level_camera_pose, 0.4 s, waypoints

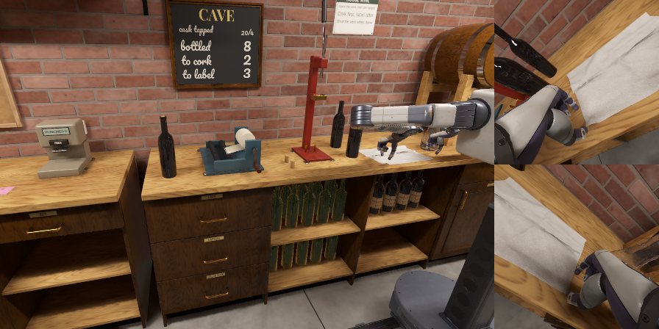R 1097 527 1478, -1 100 2, -28 -3 96, 23, tips 15 20 124, 15 73 126, 7 43 74, -9 40 66, -22 39 59. L 777 527 1385, 0 100 3, 28 3 -96, 23, tips 15 -20 124, 15 -73 125, 7 -44 74, -10 -40 66, -22 -39 60. Base. Camera 1480, 0 39 92, 100 -1 0
R774632620499600502472497596023t500500500i500500500m500500500r500500500l500500500 L694632596500600503528503404023t500500500i500500500m500500500r500500500l500500500 B500500500

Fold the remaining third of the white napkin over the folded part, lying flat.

R775641620500600500474500596023m500499500 L694641598500600500527500404023t500501500i499499500
